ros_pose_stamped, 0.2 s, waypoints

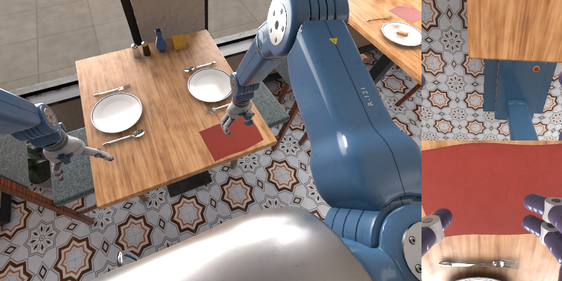R 557 -305 857, -1 0 -100, -7 100 0, 68, tips 0 -47 146, 12 38 147, -12 38 147. L 546 225 945, 0 0 -100, 0 -100 0, 126, tips 0 75 145, 12 -74 147, -12 -74 147. Camera 144 -25 1585, 46 -19 -86, -37 -93 1
right_pose: {position: {x: 0.5574, y: -0.3054, z: 0.8565}, orientation: {x: 0.036, y: -0.999, z: -0.001, w: 0.004}}
right_gripper: {position: 0.0680}
right_thumb: {thumb_x: 0.0000, thumb_y: -0.0471, thumb_z: 0.1458}
right_index: {index_x: 0.0115, index_y: 0.0380, index_z: 0.1468}
right_middle: {middle_x: -0.0115, middle_y: 0.0380, middle_z: 0.1468}
left_pose: {position: {x: 0.5460, y: 0.2250, z: 0.9453}, orientation: {x: -1.000, y: 0.000, z: 0.001, w: 0.000}}
left_gripper: {position: 0.1261}
left_thumb: {thumb_x: 0.0000, thumb_y: 0.0752, thumb_z: 0.1454}
left_index: {index_x: 0.0115, index_y: -0.0741, index_z: 0.1465}
left_middle: {middle_x: -0.0115, middle_y: -0.0741, middle_z: 0.1465}

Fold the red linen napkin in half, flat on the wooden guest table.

right_pose: {position: {x: 0.5644, y: -0.3038, z: 0.8351}, orientation: {x: 0.036, y: -0.999, z: -0.002, w: 0.001}}
right_gripper: {position: 0.0574}
right_thumb: {thumb_x: 0.0000, thumb_y: -0.0381, thumb_z: 0.1458}
right_index: {index_x: 0.0115, index_y: 0.0353, index_z: 0.1468}
right_middle: {middle_x: -0.0115, middle_y: 0.0353, middle_z: 0.1468}
left_pose: {position: {x: 0.5461, y: 0.2250, z: 0.9453}, orientation: {x: -1.000, y: 0.000, z: 0.001, w: 0.000}}
